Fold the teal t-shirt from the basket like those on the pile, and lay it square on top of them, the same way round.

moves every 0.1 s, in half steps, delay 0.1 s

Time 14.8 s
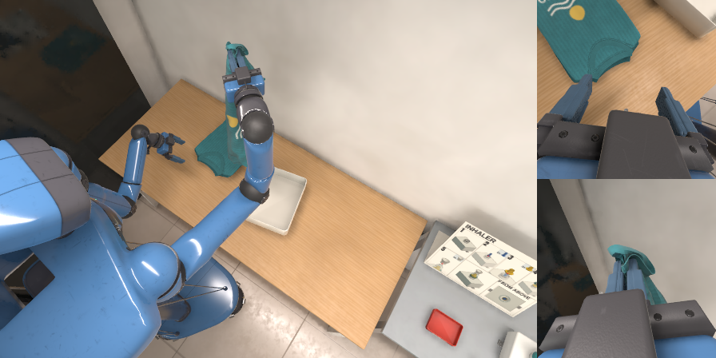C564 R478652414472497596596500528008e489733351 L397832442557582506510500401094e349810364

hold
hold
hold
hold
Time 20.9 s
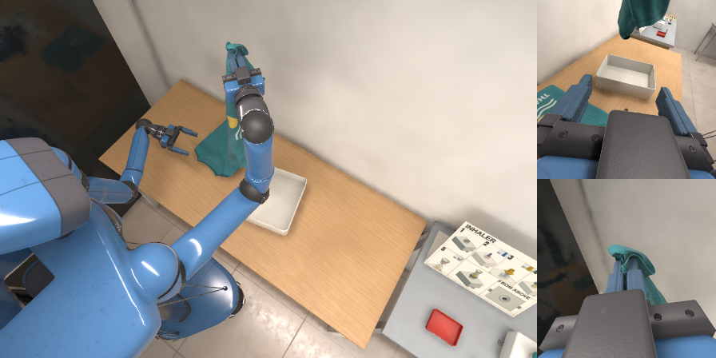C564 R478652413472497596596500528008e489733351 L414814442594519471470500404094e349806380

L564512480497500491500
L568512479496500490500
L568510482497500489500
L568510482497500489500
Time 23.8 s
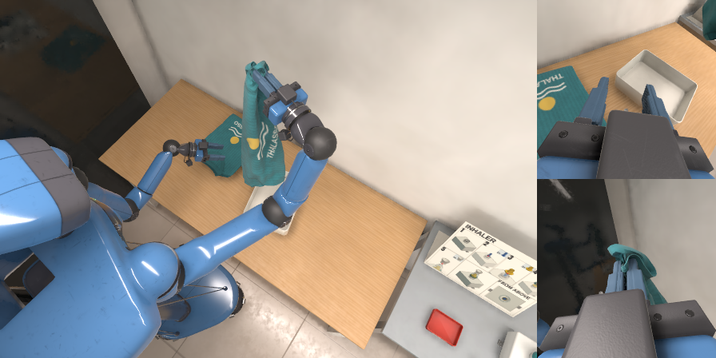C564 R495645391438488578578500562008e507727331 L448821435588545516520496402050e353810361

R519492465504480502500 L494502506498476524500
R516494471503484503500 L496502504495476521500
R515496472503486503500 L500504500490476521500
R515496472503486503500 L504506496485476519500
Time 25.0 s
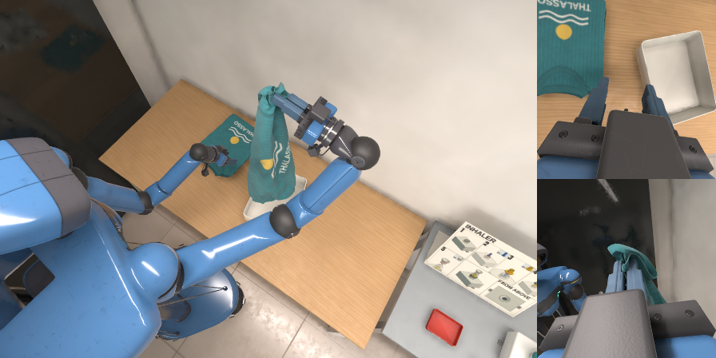C564 R505643371418482554555500584007e512720321 L458825429542584533571492430050e370806368

R508496476503490503500 L550512466483476517500
R508498476501488504500 L553512463483476517500
R506496478500488503500 L555512464484476518500
R503498477501488501500 L557512465484476518500
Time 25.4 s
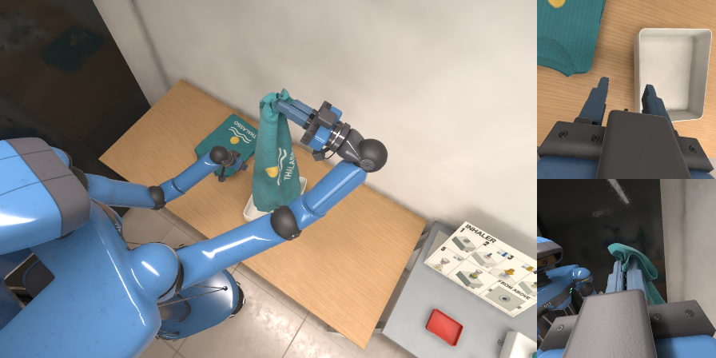C564 R507642366414479547548500588007e513718319 L469828422525593528584494445050e384800371

R502498479503490503500 L556512463483476517500
R500498486501492501500 L546510470486482514500
R500496492501492501500 L532506478490488510500
L516502488494492503500
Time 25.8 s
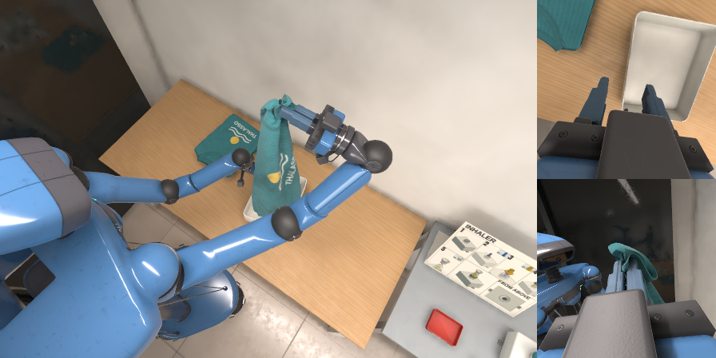C564 R508642362411478541542500591007e514717319 L480831415509597521592500460050e401789373

R496498498
hold
R496498498
hold
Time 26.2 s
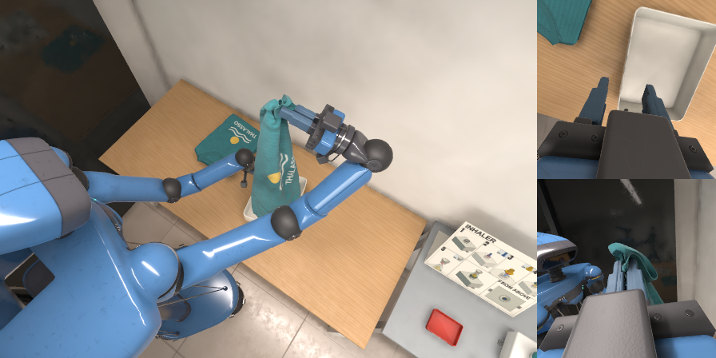C564 R508642362411477539541500591007e513717319 L481831414508598519593500462050e403787374

hold
R500502500 L501502499
R500510500e500512500 L500512500e500512500
R497524500e500524500 L499524499e500526500
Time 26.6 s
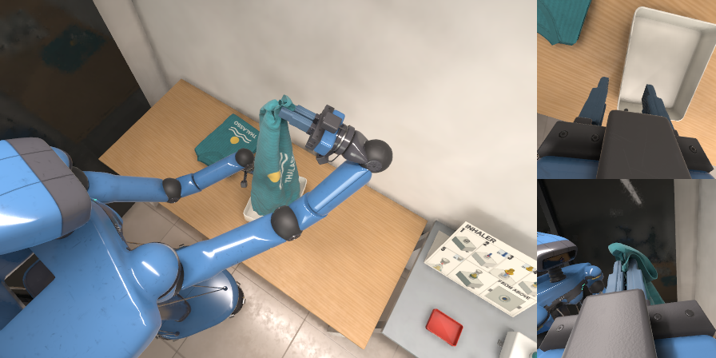C564 R508642362411477539541500591007e513717319 L482832414508598519593500462050e403787374

R497536500e500536500 L497536500e500536500
R499544499e500546500 L500544500e500538500
R500544500e500546500 L500546500e500540500
R500544500e500544500 L500544500e500540500
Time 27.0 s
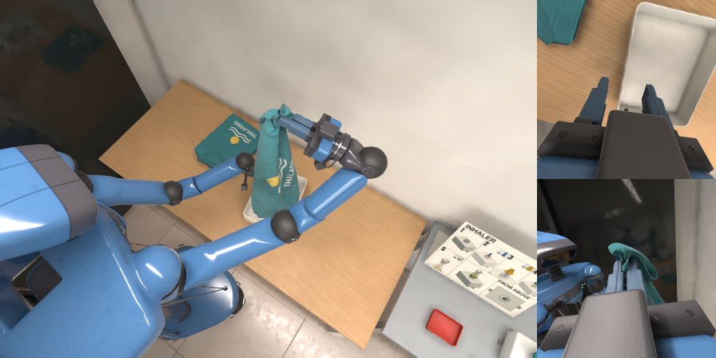C564 R508651362411477539541500591007e513725319 L481841414508598519593500462050e403794373

R499538499e500538500 L499538499e500540500
R499536499e500536500 L499536499e500540500
R499536499e500536500 L499536499e500540500
R497538500e500540500 L500538500e500540500
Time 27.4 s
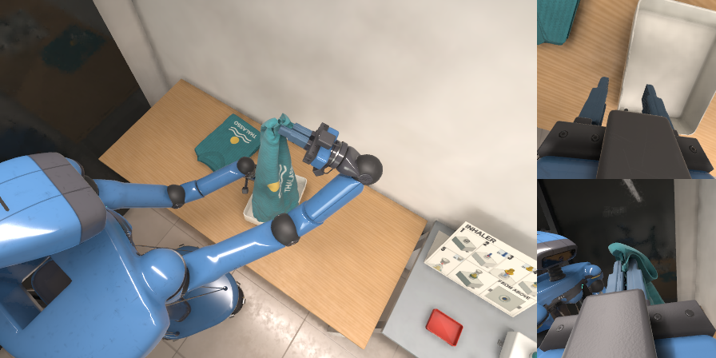C564 R508660362411477539541500591007e513734319 L481850414508598519593500462050e403803373

R497538500e500540500 L500540500e500540500
R500538500e500538500 L499538501e500540500
R500538500e500538500 L499538501e500540500
R499540499e500540500 L499540499e500540500
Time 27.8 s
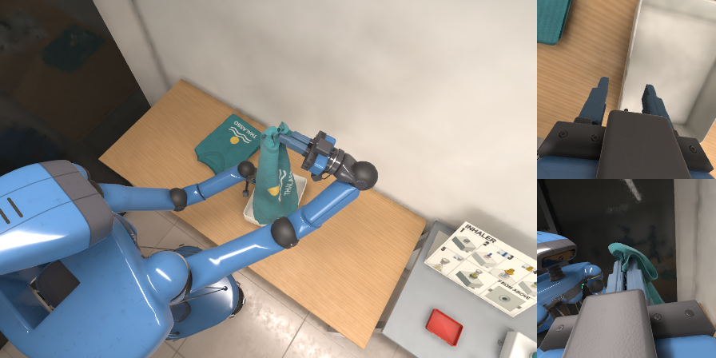C564 R508669362411477539541500591007e513743319 L481858414508598519593500462050e403811373

R499538499e500540500 L499540499e500540500
R499536499e500536500 L499536499e500540500
R499530499e500530500 L500530500e501538501
R499518499e500518500 L500518500e503530500
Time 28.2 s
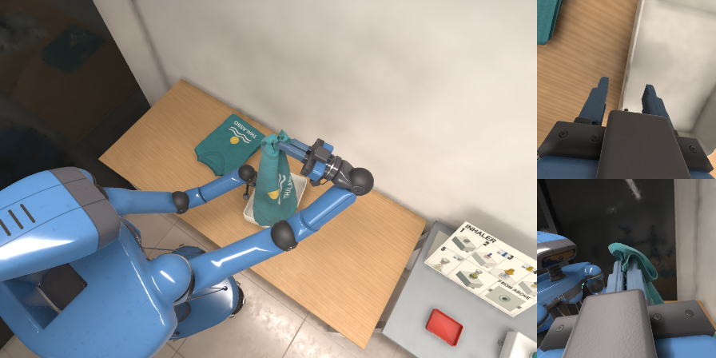C564 R508678362411477539541500591007e513752319 L481867414508598519593500462050e403820373

hold
hold
hold
hold
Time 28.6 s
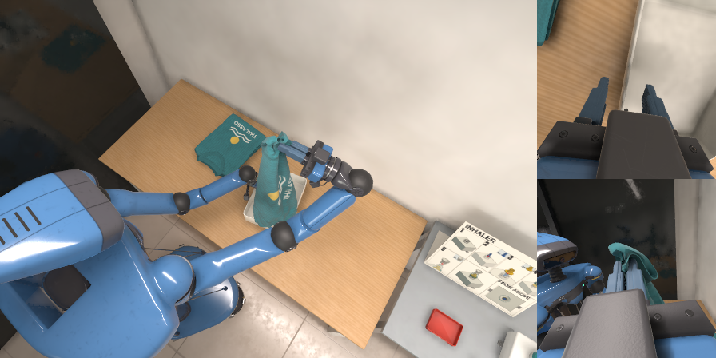C564 R508679362411477539541500591007e513754319 L482868414508598519593500462050e403824374

hold
hold
hold
hold
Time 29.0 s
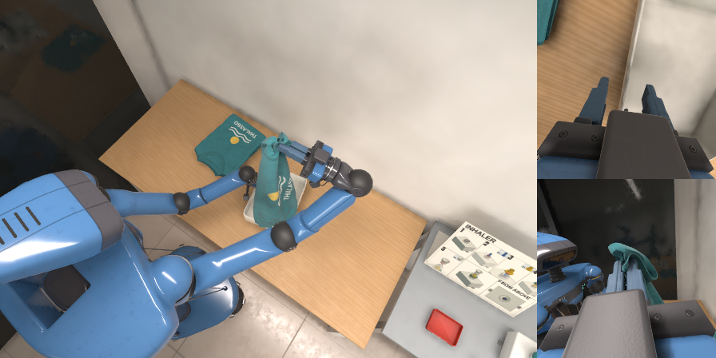C564 R508679362411477539541500591007e513754319 L481869414508598519593500462050e403824374

hold
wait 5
L500514500
L500528503
L501542504
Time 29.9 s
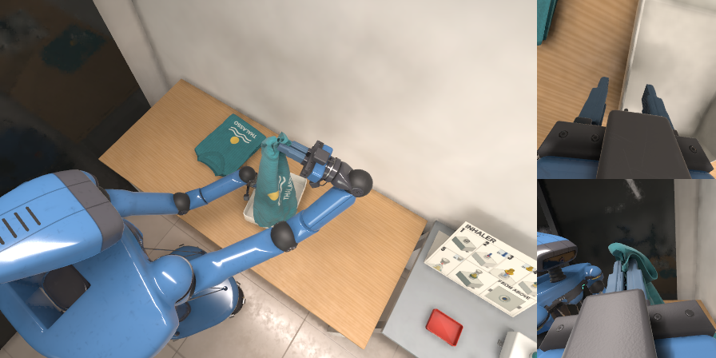C564 R508679362411477539541500591007e513754319 L482871414508598519592500462050e403824374

L503554506
L504558504
L503554503
L501542501500502500500
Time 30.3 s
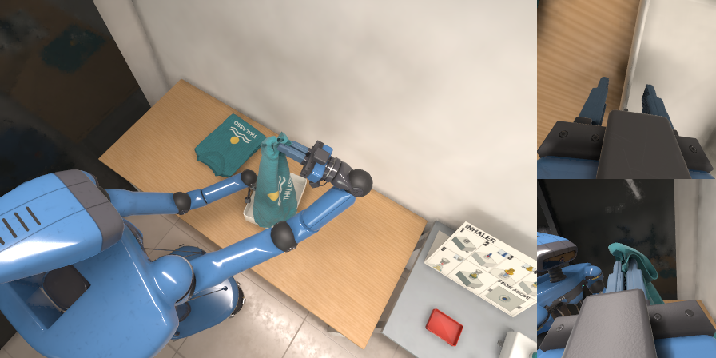C564 R508679362411477539541500591007e513754319 L482883415508598519593500462050e403824374

L501530501
L501516501500500500500
L500504500
hold
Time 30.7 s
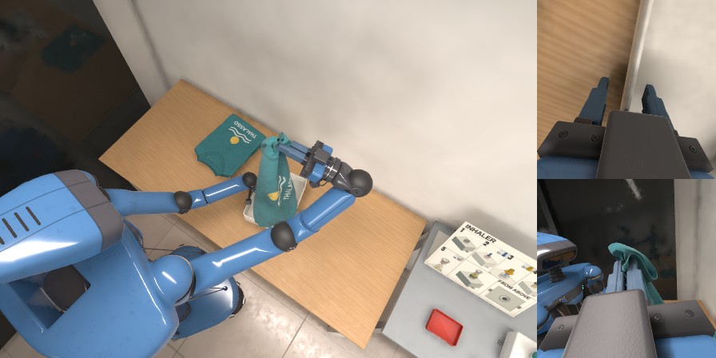C564 R508679362411477539541500591007e513754319 L483888416508598519592500462050e404823374

hold
L499500499500500500460
L500500500500500500460
L500500500500500500460
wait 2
L499498499500500500464
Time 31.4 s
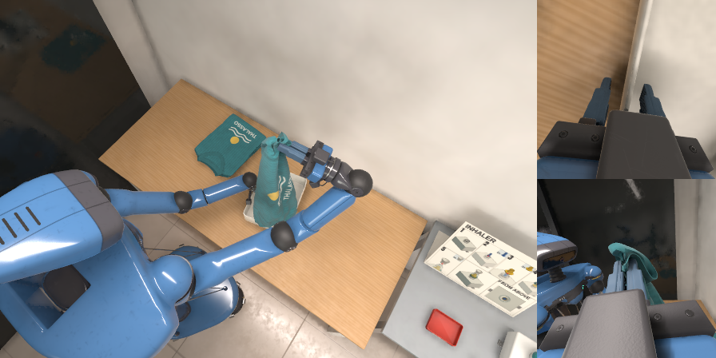C564 R508679362411477539541500591007e513754319 L483888416508598519592500462036e405823375

hold
hold
hold
hold
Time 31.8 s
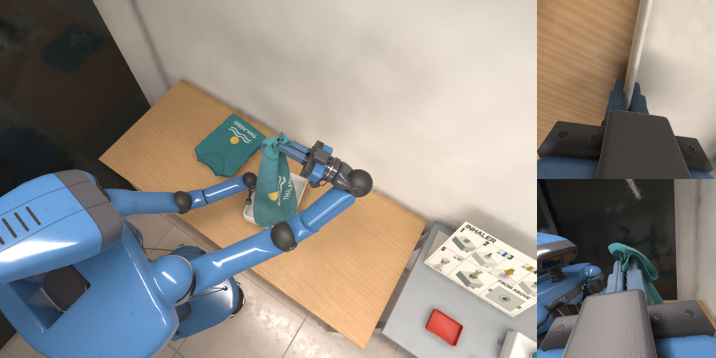C564 R508679362411477539541500591007e513754319 L483888415508598519592500462008e404823374

hold
hold
L499490501
L497478503
R497498500 L497464503
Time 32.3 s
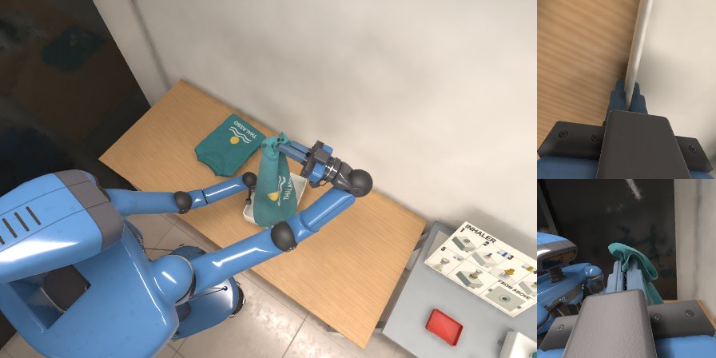C564 R508679362411477539541500591007e513754319 L482887416507598519592501462008e404823374

L497454500
L496450498
L497448500
L497450500
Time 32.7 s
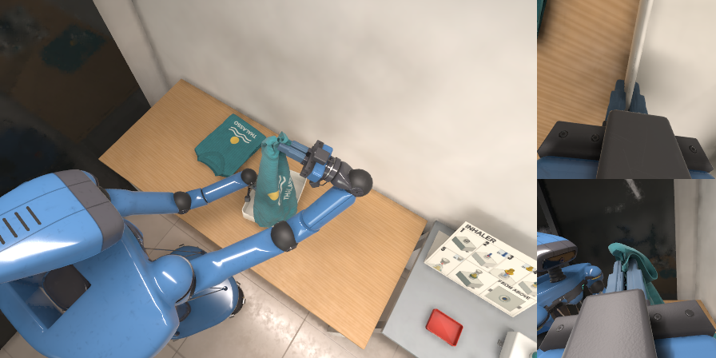C564 R508679362411477539541500591007e513754319 L482878416507598519592501461008e404824374

L497452500500500497500
L499462501
L499472501
L499484499
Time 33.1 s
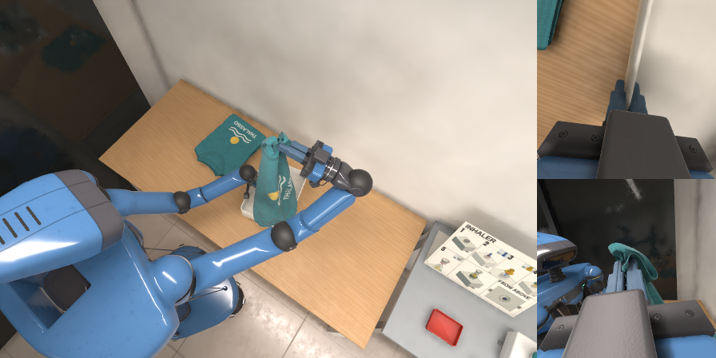C564 R508679362411477539541500591007e513754319 L481869416507598520592501461008e404823374

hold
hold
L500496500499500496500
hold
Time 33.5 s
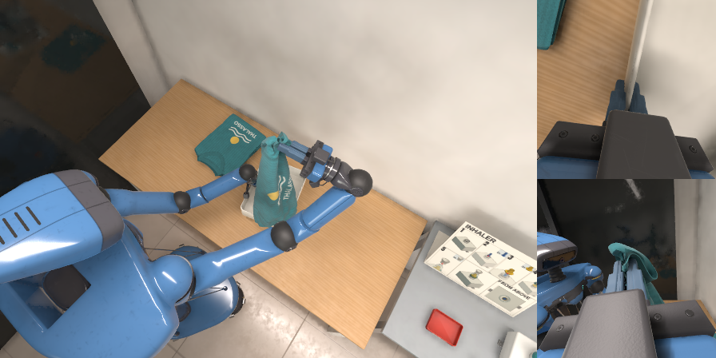C564 R508679362411477539541500591007e513754319 L481868416507598520592501462008e404823375

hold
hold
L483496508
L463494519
